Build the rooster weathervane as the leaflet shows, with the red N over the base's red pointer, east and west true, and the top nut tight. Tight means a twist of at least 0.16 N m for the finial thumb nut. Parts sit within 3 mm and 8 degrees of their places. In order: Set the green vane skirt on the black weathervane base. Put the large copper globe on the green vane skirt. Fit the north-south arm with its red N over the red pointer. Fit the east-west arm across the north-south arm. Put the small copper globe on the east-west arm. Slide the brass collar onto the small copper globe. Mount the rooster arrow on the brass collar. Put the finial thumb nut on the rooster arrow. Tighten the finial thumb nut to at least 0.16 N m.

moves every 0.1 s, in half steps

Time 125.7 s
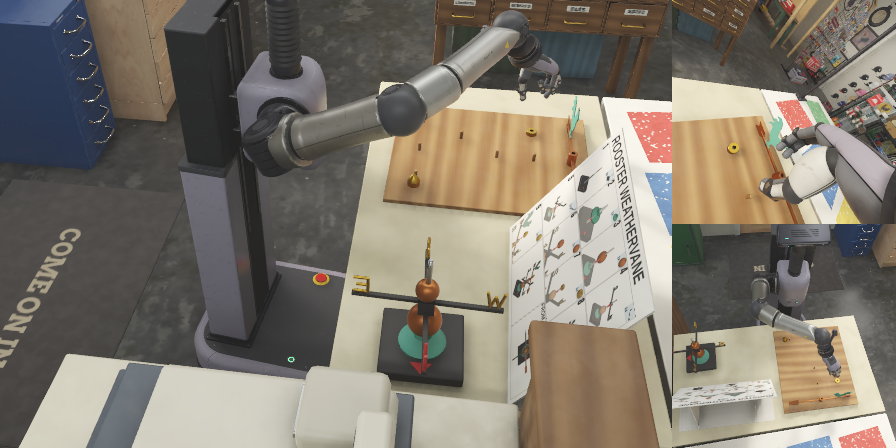C542 R603713583499600504594500533038t513514605i520565605m505565605r492534556e527682523

R545578591492478497500e541550593
R529588561e530548556
R515588532498494499500
R505574511
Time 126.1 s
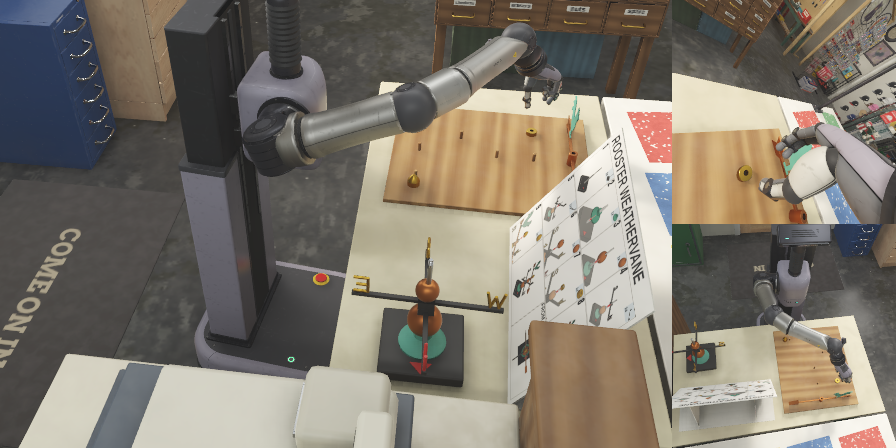C542 R609725595499600500591501542038t513514605i520565605m505565605r492534556e533690535

R501550503
hold
hold
hold
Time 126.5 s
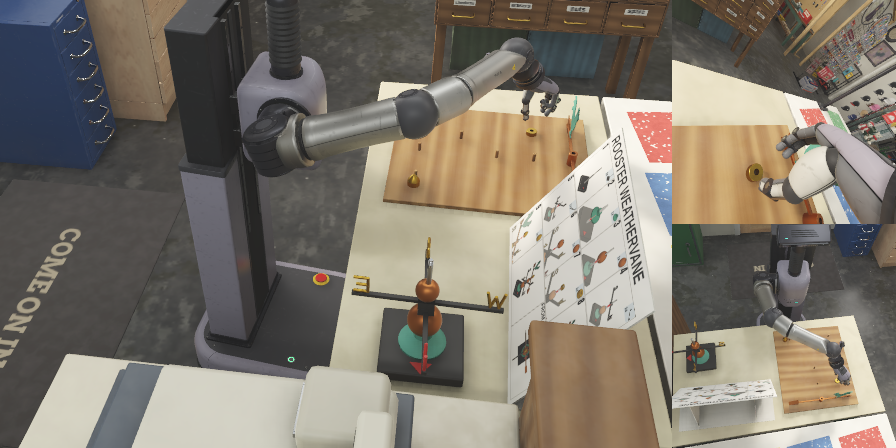C542 R610734596500600501591500542038t513514605i520565605m505565605r492534556e534692534

hold
hold
hold
R497498501
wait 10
R497512501
R498526499498498499500
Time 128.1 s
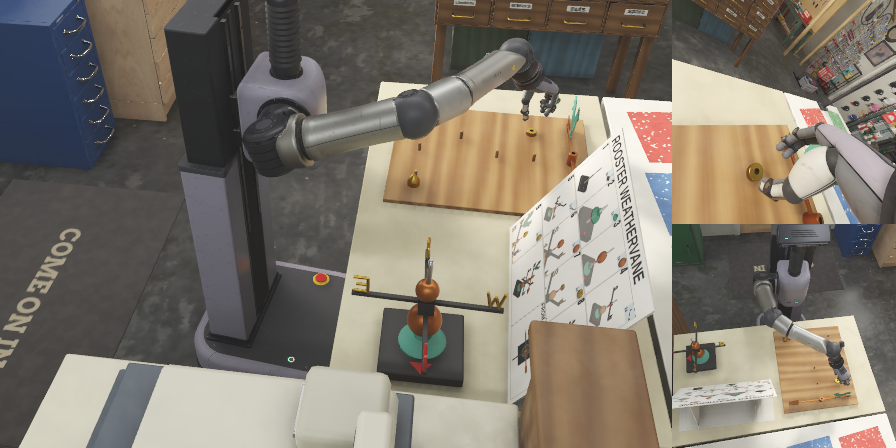C542 R610734596500600501591500542038t513514605i520565605m505565605r492534556e534692534

R498544499
R498550499
R497548501500500500500
R497538501
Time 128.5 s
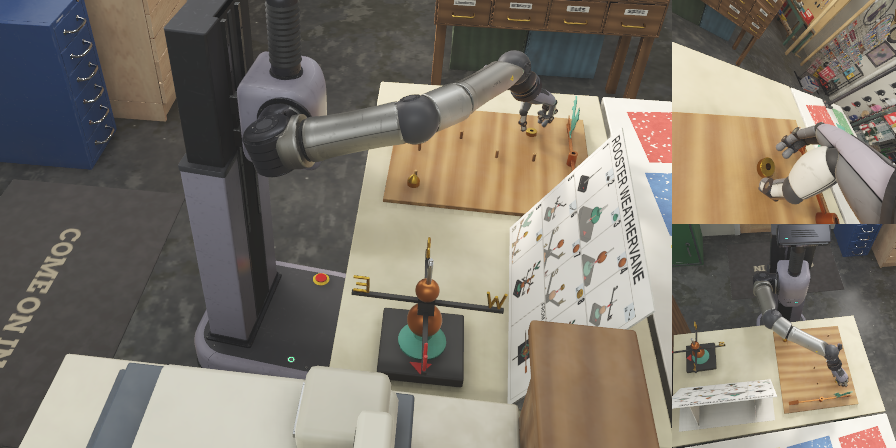C542 R610741595500600500590500543038t513514605i520565605m505565605r492534556e534695533

R499524502e505518496
Re502510497
hold
Rt500504500i500496500m500497500
